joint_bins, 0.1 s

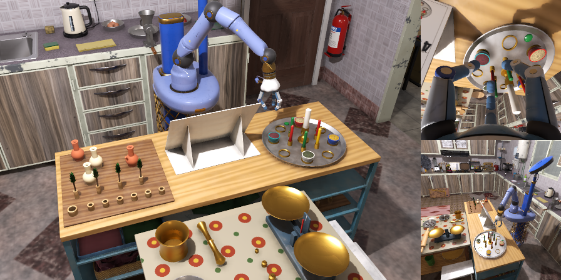R joints -38 29 2 97 -4 44 -36, 472 327 167, 17 9 -98, 18 98 12, 46, tips 0 -31 147, 27 15 147, -27 16 147. Torso joints 591. Base. Camera 1940 -498 1176, -76 26 -59, 33 95 0

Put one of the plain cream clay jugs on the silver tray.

133 119 126 142 130 123 129 82 128 128 128 128 128 128 128 128 128 128 128 128 128
